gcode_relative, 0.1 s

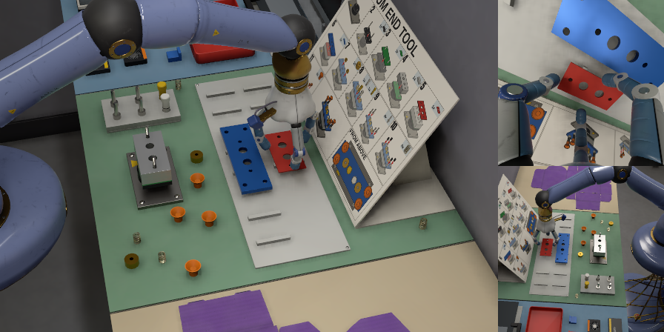R 652 16 41, 0 0 -100, 6 100 0, 70, tips 0 -43 146, 37 21 146, -37 22 146. Base. Camera 231 -1067 1092, 22 69 -69, 95 -30 0

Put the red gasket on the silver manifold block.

G91 G1 X0.3 Y-0.3 Z-5.9 A0.0 B0.0 C0.0 S70.2
